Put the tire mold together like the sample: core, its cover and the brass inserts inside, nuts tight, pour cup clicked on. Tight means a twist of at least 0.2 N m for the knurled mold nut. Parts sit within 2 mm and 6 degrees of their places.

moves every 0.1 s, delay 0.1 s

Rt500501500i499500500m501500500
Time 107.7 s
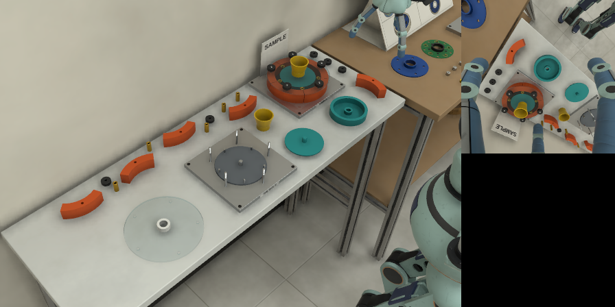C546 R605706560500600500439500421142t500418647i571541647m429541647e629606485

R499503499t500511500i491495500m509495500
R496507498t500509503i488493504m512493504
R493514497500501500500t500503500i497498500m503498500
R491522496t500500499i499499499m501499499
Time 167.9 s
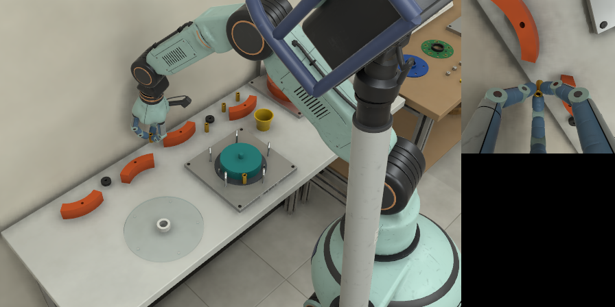C546 R450751512488598513472510404008t500489646i511506646m489506646e516638467

R513485493500512500500
R514490493500515499500
R515494492500517499500
R516495492500518500500
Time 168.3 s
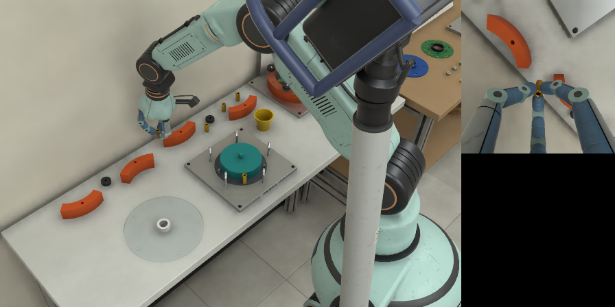C546 R456745509491598515454510412008t500489646i511506646m489506646e520632464

R518495493500519500500
R518495494500519500500
R517496493499519499500
R517497492499519499500
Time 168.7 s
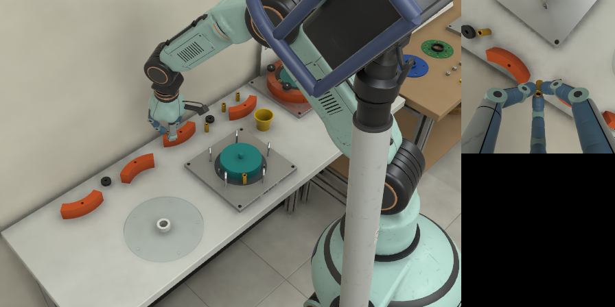C546 R463743506496598517431510428008t500489646i511506646m489506646e524627461

R517497492500518500500i493497497m507494496
R517496492500518500500
R516497493500519500500
R516498493500519500500
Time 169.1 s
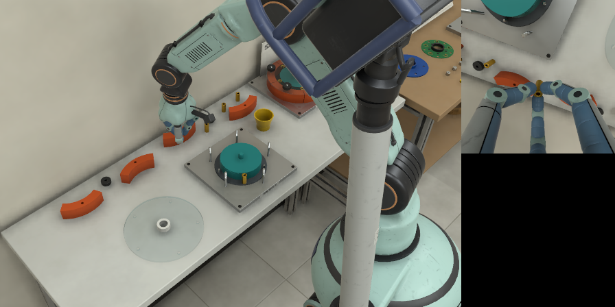C546 R471742503500598517414509450008t500489646i511506646m489506646e527624459

R515500493499518500500
R515501492499519500500
R514501493499519500500
R514501493499518500500
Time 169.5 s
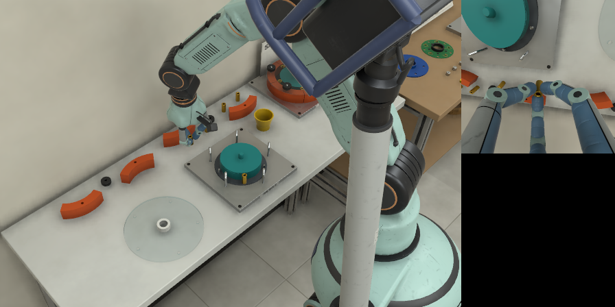C546 R478742499505599516403508477008t500489646i511506646m489506646e530621457

R515500493499518501500
R516500492500519501500
R515501492500519501500
R514502492499519500500
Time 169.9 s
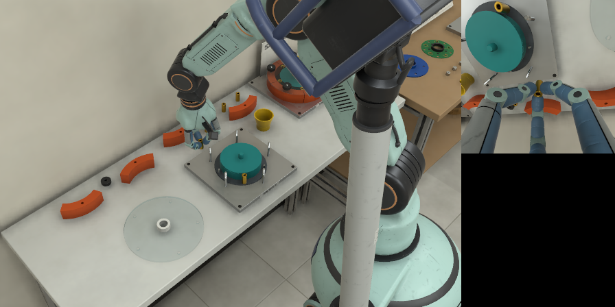C546 R484742496507599514400507505008t500489646i511506646m489506646e533619456

R514502493499519500500
R513502494499518501500
R513502495499517501500
R512503495499516500500
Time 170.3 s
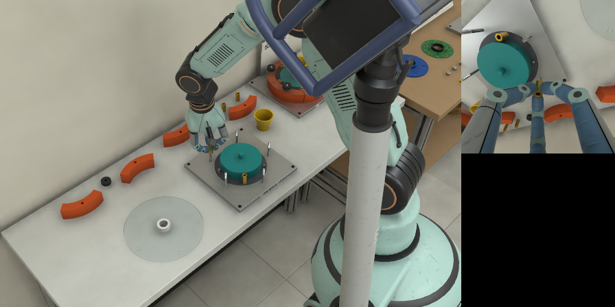C546 R490743493509599511404506529008t500489646i511506646m489506646e535617455

R510505495500514500500m508496495
R508506495500511501500
R506508496500508501500
R504509498500505500500
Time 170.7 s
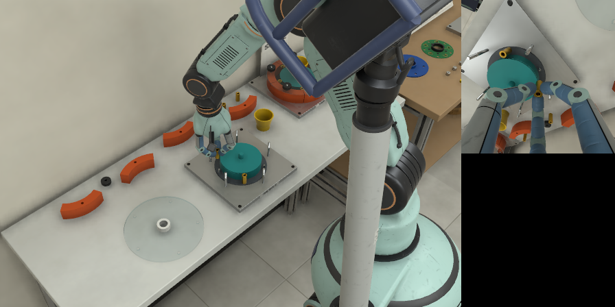C546 R494745491510599508413505550008t500489646i511506646m489506646e536617455

R502509500
R500509501500501500500
R499507500
R499504500
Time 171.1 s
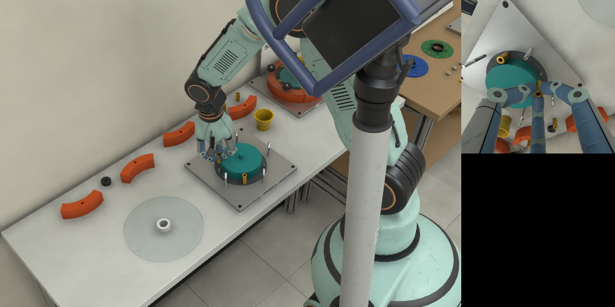C546 R495749491511599508415505553008t500489646i511506646m489506646e534618457

R500502500
R500501500
hold
hold
R500501500499500500500
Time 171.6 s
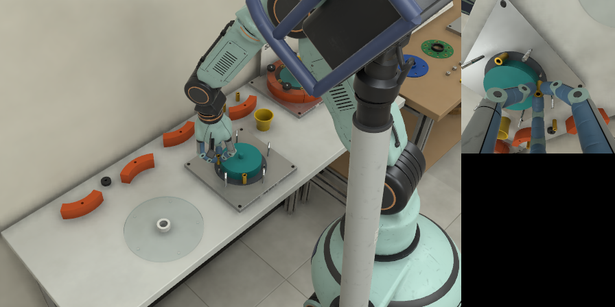C546 R495750491511599508415505553008t500489646i511506646m489506646e533619457

hold
R501502501498500501500
R501503501498500502500
R501504500498500501500
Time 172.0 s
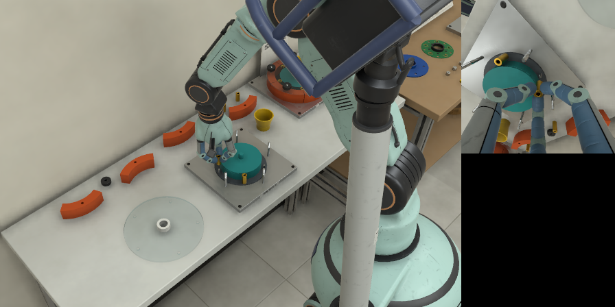C546 R495751491510599505415506552008t500489646i511506646m489506646e533619458

R500505499498500501500
R500505500
R500505500
R500505500
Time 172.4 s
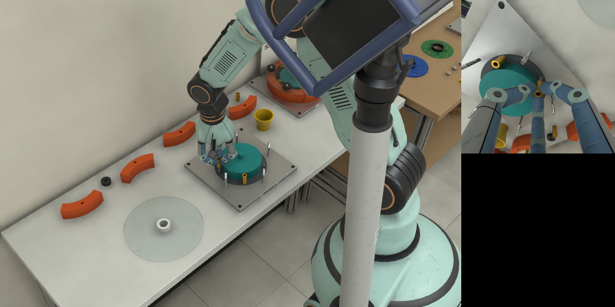C546 R495753491509600503415505552008t500489646i511506646m489506646e533620459

R500505500i494496496m507495496
R500503500
R500502499
hold
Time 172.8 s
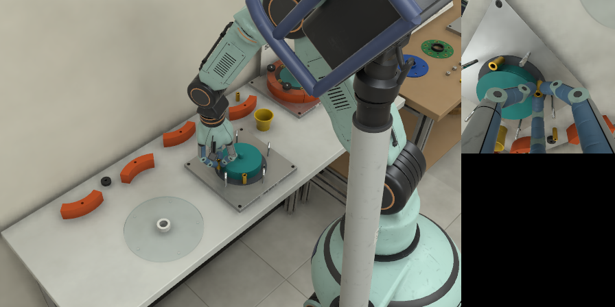C546 R495754491508600503415505552008t500489646i511505646m489506646e532621460

hold
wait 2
R500500500500500499500
R500500500501500498500
R499500500501500498500
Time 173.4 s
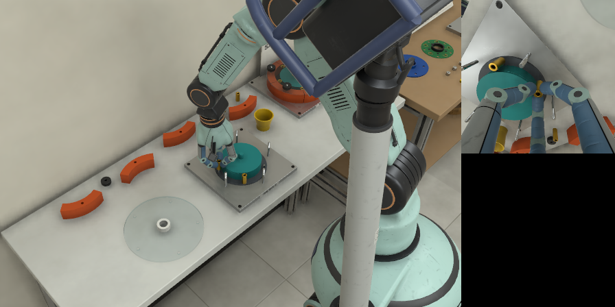C546 R495755490510599504415506552008t500489646i511505645m489506646e531621460

R498500500501500498500
R498500500501500497500
hold
R499501500501500499500
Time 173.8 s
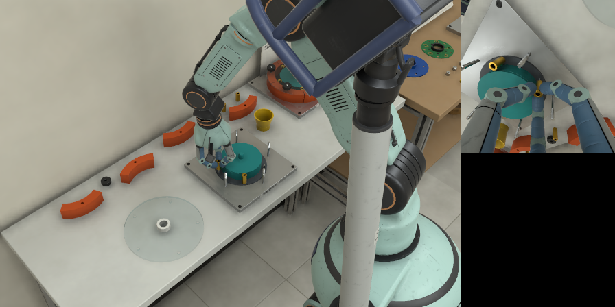C546 R495755490513599505415508552008t500489646i511505645m489506646e530622460

R500502500
hold
R501501500
R501502500
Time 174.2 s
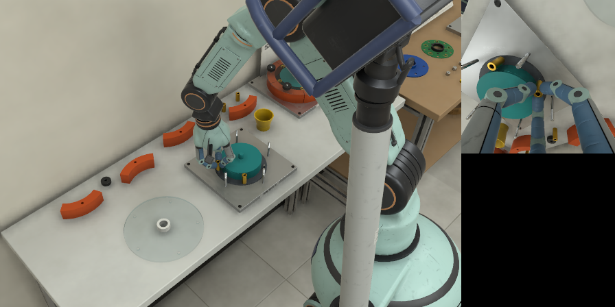C546 R494755491514599506415509553008t500489646i511505645m489506646e529623460

hold
R500502500
hold
R500500500
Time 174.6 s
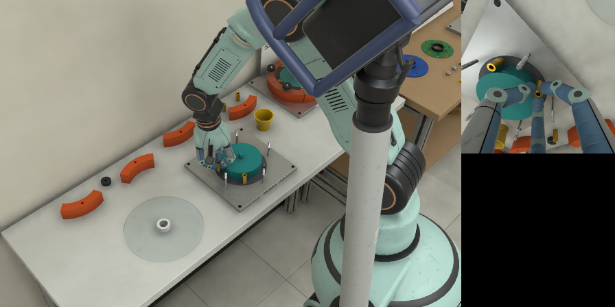C546 R495756491514599506415509553008t500489646i511505645m489506646e529623460

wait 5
Rt500505498i494498498m506496497
Rt500502499i498499499m503498499
Rt500499500i501500500m499500500
R501501500t500498500i501500500m499501500
Rt500499500
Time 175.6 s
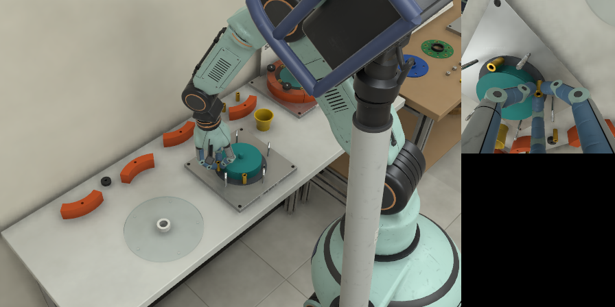C546 R495756490514599506415509553009t500488646i512506646m489506646e529623460

Rm499500500
Ri500500499
Rm499499500
hold
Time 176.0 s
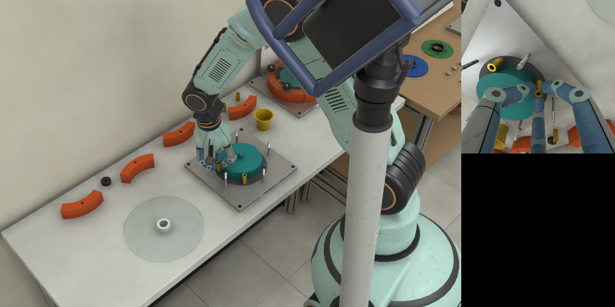C546 R495756490514599506415509553011t500488646i513506646m488507646e529623460

hold
Rt500499500
R500500501t500497500i501501500m497500500
hold
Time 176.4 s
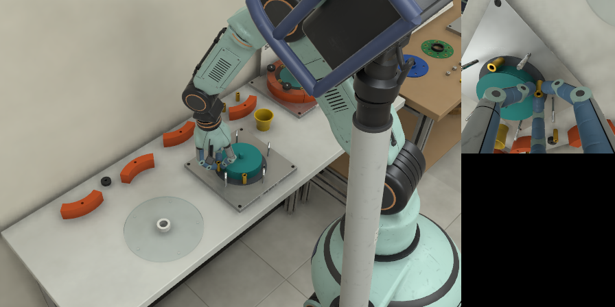C546 R495756490514599506415509553011t500488646i513506645m488507646e529623460

R500499500
Ri499500500m497500500
Ri500500501m499500500
Rt500499501m500501501
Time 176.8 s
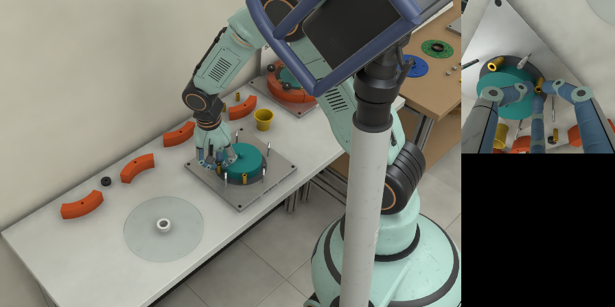C546 R495756491514599506415509553015t500485646i514507645m485507646e529623460

Ri501501501
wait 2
R500499500t500498500i502502500m499501500
R500498500
R500494500m499501500
R500489501
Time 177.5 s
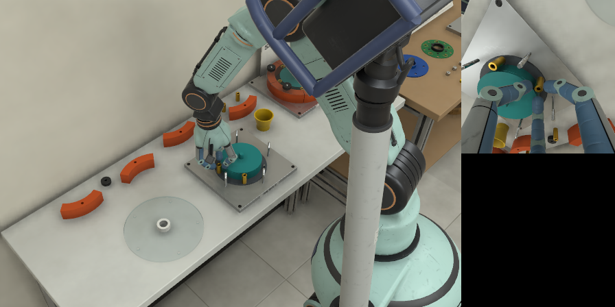C546 R495755491514599506415509553020t500482647i515509646m484509647e529623460

R499485503500499500500
R498483505500498500500
R497483510499496501500
R496484515499494502500
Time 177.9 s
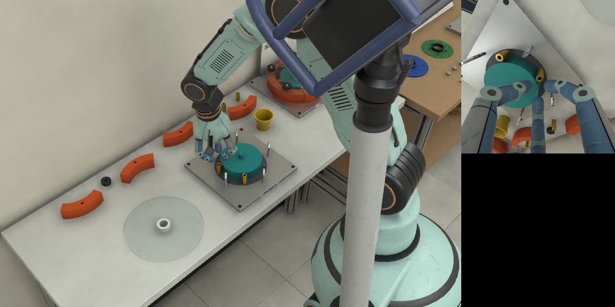C546 R494748492513599506414508551021t500482647i516509646m484509647e532620458

R496488521499491503500
R496492525498489504500
R495495530498487505500
R495498533498485505500
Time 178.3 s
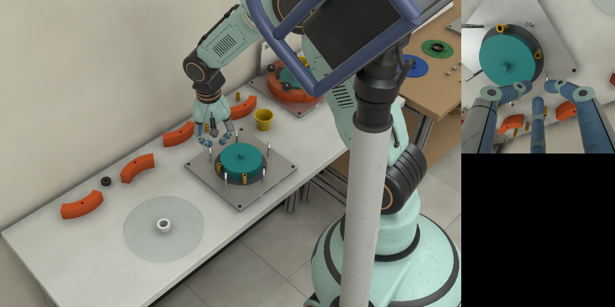C546 R492743502507600505407505538021t500482647i516509646m484509647e535619460

R495502535498485505500
R494505536498486504500
R494508536499487502500
R494510535499488501500
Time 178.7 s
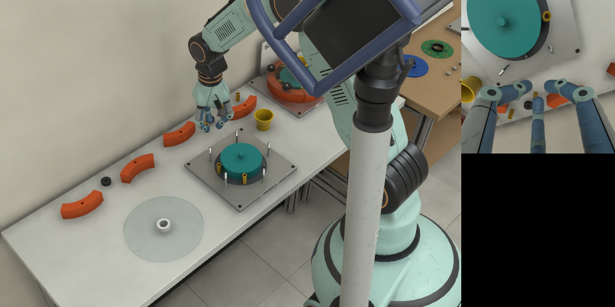C546 R490745517500600502401500516021t500482647i516509646m484509647e535623468

R494512530499490500500
R495512525499492500500
R496511520500494500500
R497511515500496500500
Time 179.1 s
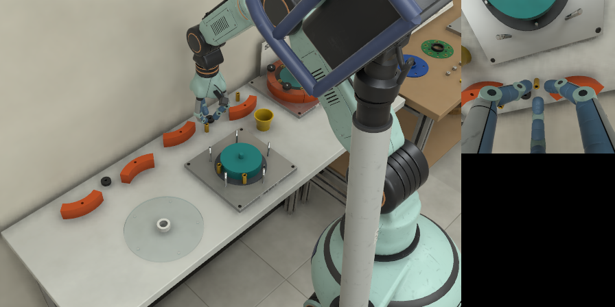C546 R487749530500600500400500503021t500482647i516509646m484509647e532631477

R497510510
R496509505501499500500
R497507503
R498505501
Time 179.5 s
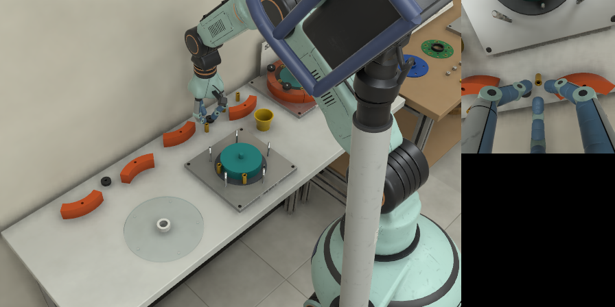C546 R486754533500600500400500499021t500482647i516509646m484509647e529636481

R499504500
R499503500
hold
hold
